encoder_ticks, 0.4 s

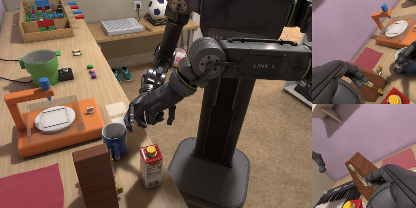R joints -20 17 -4 129 -2 -27 100, 473 -183 164, 70 68 -20, 70 -72 0, 81, tips 13 -8 104, 18 86 105, 3 87 106, -11 87 102, -23 86 87. L joints 88 9 -87 78 83 -56 7, 549 -120 246, 0 0 -100, -47 88 0, 49, tips 12 -9 104, 20 -70 106, 6 -70 105, -8 -34 56, -18 -33 50. Torso joints 721. Camera 971 44 644, -74 -29 -60, -38 93 1
1823,2243,1999,3511,2020,1744,3185,81,13,-8,104,18,86,105,3,87,106,-11,87,102,-23,86,87,3049,2155,1063,2930,2995,1415,2131,49,12,-9,104,20,-70,106,6,-70,105,-8,-34,56,-18,-33,50,721

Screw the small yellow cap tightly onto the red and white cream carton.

1818,2250,1999,3514,2014,1747,3197,81,13,-9,104,17,87,105,3,87,106,-11,88,102,-23,85,87,3049,2155,1063,2930,2994,1415,2131,49,12,-9,104,20,-70,106,6,-70,105,-8,-34,56,-18,-33,50,721
